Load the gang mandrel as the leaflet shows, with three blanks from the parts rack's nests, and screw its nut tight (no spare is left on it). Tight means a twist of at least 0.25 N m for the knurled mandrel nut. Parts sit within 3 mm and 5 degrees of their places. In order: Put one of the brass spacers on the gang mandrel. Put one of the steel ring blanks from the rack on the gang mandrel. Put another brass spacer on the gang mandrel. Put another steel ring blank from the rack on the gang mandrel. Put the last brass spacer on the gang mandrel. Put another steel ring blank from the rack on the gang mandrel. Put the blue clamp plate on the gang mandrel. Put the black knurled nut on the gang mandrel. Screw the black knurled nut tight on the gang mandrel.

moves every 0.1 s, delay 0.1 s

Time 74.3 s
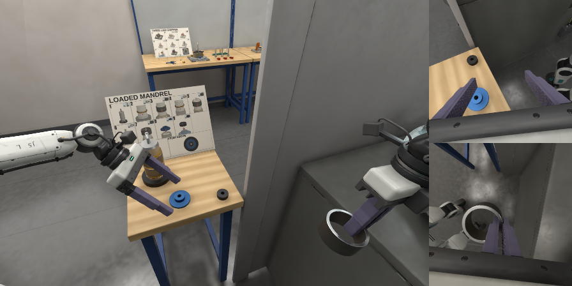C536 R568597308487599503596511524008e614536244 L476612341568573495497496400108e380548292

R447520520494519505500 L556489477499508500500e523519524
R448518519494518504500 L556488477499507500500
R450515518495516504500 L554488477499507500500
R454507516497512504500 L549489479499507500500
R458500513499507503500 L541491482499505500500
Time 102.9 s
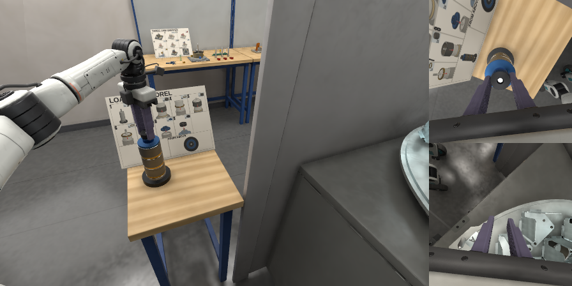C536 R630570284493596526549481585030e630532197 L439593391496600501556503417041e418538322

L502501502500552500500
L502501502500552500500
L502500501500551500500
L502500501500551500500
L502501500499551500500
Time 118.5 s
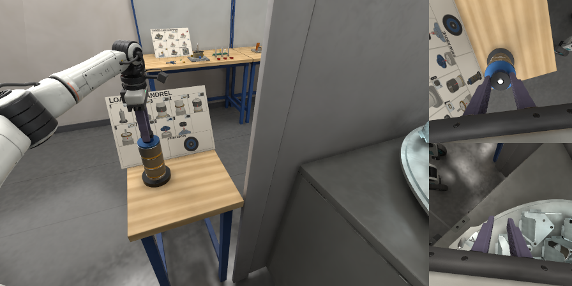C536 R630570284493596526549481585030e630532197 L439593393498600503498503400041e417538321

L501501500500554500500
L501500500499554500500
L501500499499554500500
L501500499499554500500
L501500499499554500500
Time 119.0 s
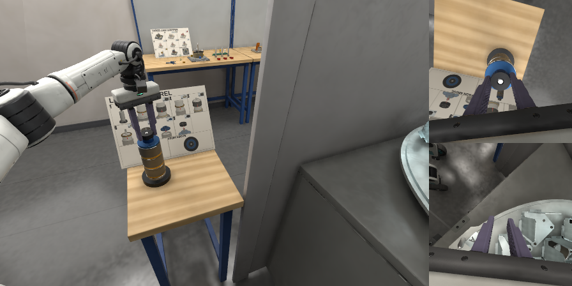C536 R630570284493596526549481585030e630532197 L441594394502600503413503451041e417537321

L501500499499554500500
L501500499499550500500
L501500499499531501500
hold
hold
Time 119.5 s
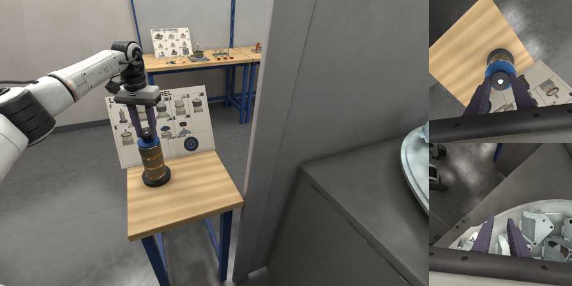C536 R630570284493596526549481585030e630532197 L442594393503600501402503518041e417537321

L500500499500500500500
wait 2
L501500499500499500514
L501500499500499500513
hold
L500499500
hold
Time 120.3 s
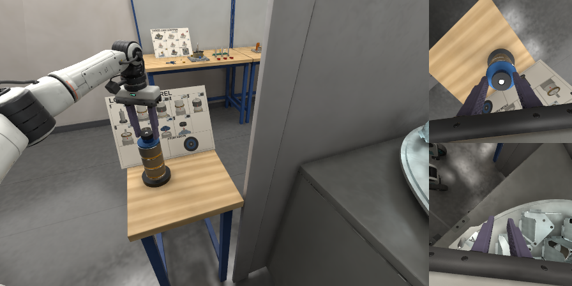C536 R630570284493596526549481585030e630532197 L442593393503600501402503518054e417537321

hold
L500501500500496500500
L500501500500475500500
L500500500500453500500
L499500500500444501500
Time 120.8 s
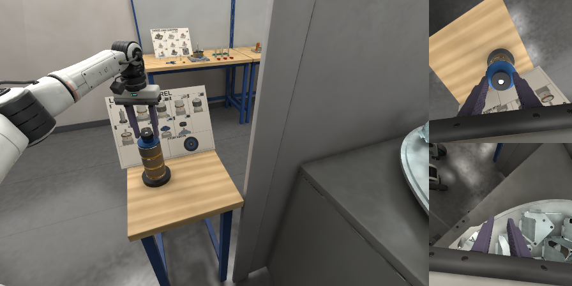C536 R630570284493596526549481585030e630532197 L442594393503600502402503480054e417537321

L500500500500442501500
L500500500501442500500
L500500499501442500500
L500500500500442500500
L500500500500442500500
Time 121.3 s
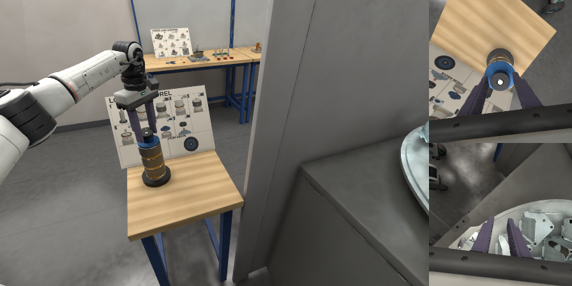C536 R630570284493596526549481585030e630532197 L440594393499600503475503403054e418538321

L500500500501442500500
L500500500501442500500
L500500500501442500500
L500500500500443500500
L500500500500443500500
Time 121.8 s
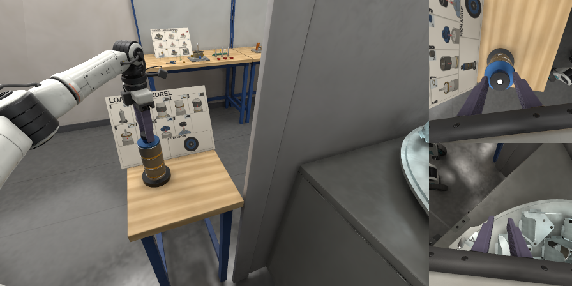C536 R630570284493596526549481585030e630532197 L439593391496600501576504435054e418538321

L500500500501442500500
L500500500501442500500
L500500500500442500500
L501500500500442500500
L501500500500442501500
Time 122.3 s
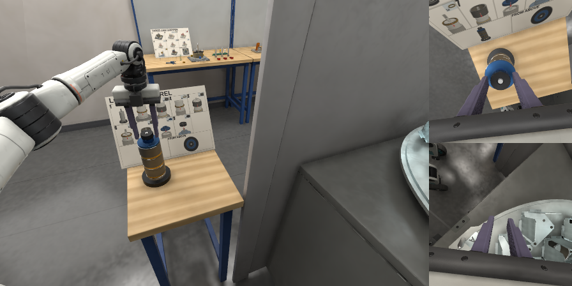C536 R630570284493596526549481585030e630532197 L441594390497600497591504540054e418539322

L500500500500442501500
L500500500501442500500
L500500500501442500500
L500500500500442500500
L501501500500442500500
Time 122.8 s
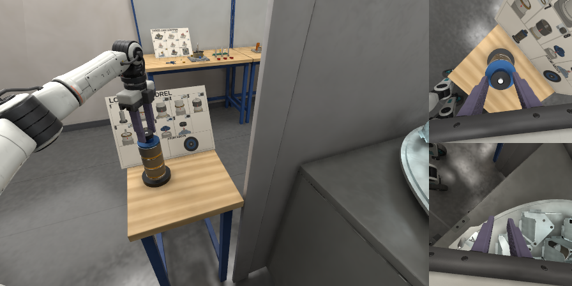C536 R630570284493596526549481585030e630532197 L443593391501600496503504600054e419540322

L500501500500442500500
L500500500500442500500
L500500499500446500500
L500500499500467500500
hold
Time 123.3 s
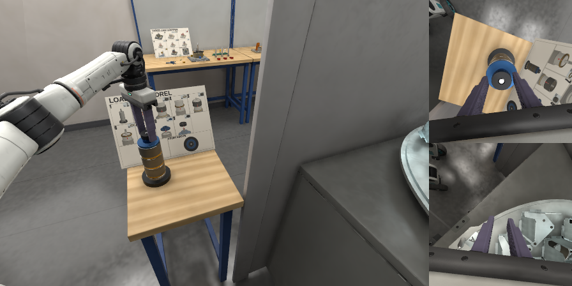C536 R630570284493596526549481585030e630532197 L443594392503600499420503560054e418541321

L500500500500499500500
hold
L500500500500500500479
hold
hold
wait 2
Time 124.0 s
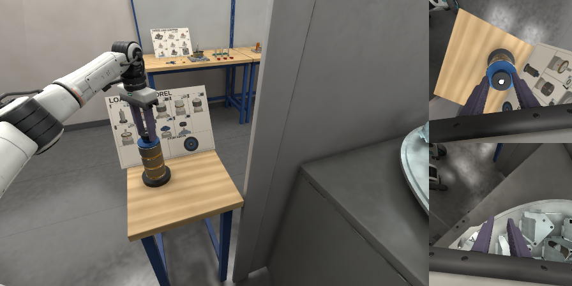C536 R630570284493596526549481585030e630532197 L443594392503600499419503559041e418541321

hold
L502500499500504500500
L502500499499524500500
L501500499499544500500
L501500499499553500500
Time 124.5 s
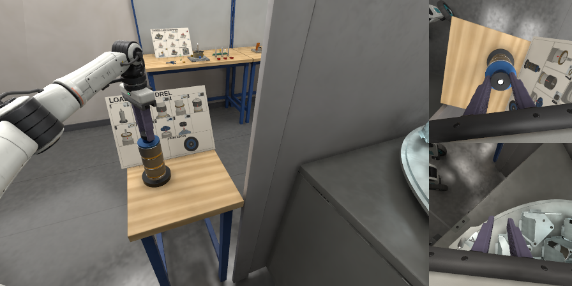C536 R630570284493596526549481585030e630532197 L443594392502600498444503583041e419541322

L501500499499555500500
L501499499499555500500
L501499499499555500500
L501499499499555500500
L501499499498554500500
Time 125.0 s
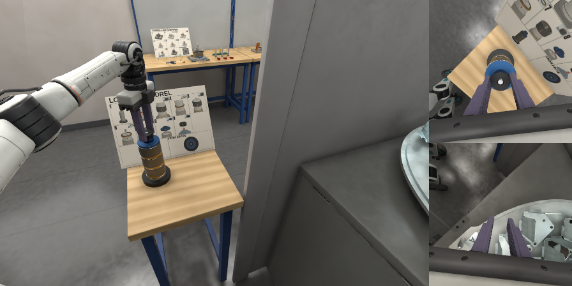C536 R630570284493596525549481585030e630532197 L442594390499600497544503590041e418540321

L501499499498554500500
L501500499499554500500
L501500499499554501500
L501500499499554501500
L501500499500554500500
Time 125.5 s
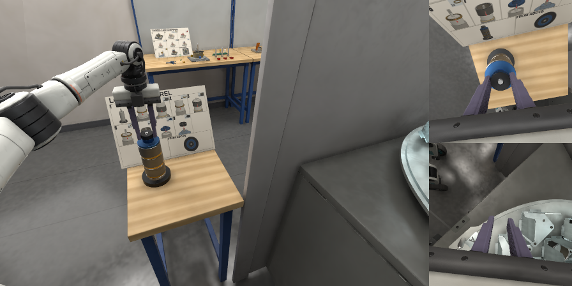C536 R630570284493596526549481585030e630532197 L440594390496600498600504507041e418539322

L501500499500554500500
L500500499499554501500
L500499499499554501500
L500499499500554500500
L500499499500554500500
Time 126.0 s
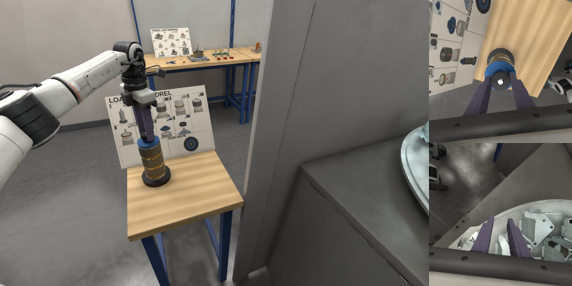C536 R630571284493596525549481585030e630532197 L439594391496600502556504418040e417538321

L501499500499554500500
L501499500499554500500
L501499500499554500500
L501500500499554500500
L501499500499554500500
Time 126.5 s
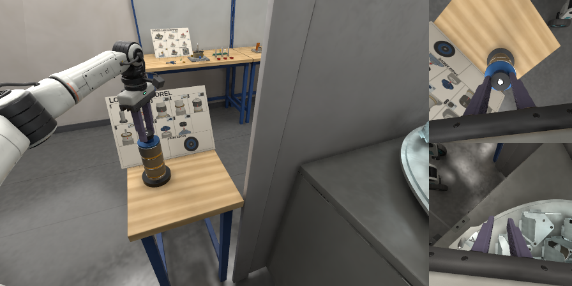C536 R630570284493596526549481585030e630532197 L440594393500600504448503415040e417538321

L501499500499554500500
L501500500499554500500
L501500500499554500500
L501500500499554500500
L501500500500550500500
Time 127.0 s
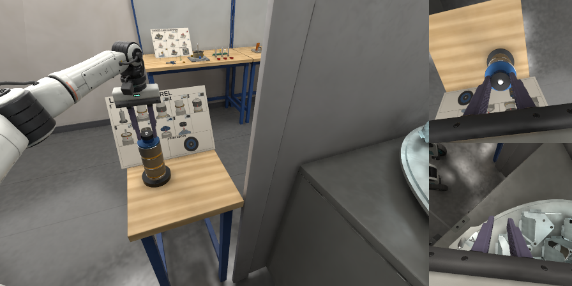C536 R630570284493596526549481585030e630532197 L442594393503600501400503491040e417537321

L501500500500531500500
L501500500500511500500
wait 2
L501500500500499500515
L501500500500499500513
hold
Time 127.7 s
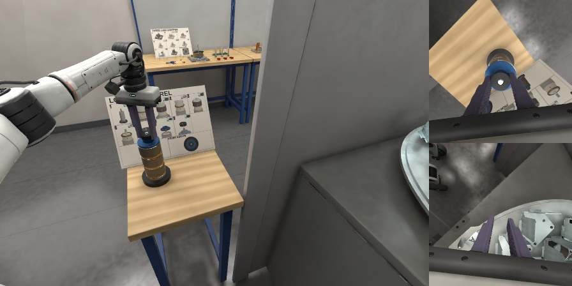C536 R630570284493596526549481585030e630532197 L442594393503600501402503519040e417537321

hold
hold
L499500500
hold
hold
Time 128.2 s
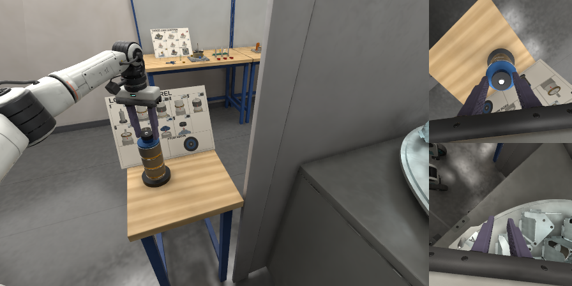C536 R630570284493596526549481585030e630532197 L442594393503600501402503519053e417537321

L500500500500496500500
L500500500500476500500
L500500500500455500500
L500501500500446500500
L500501500500444501500
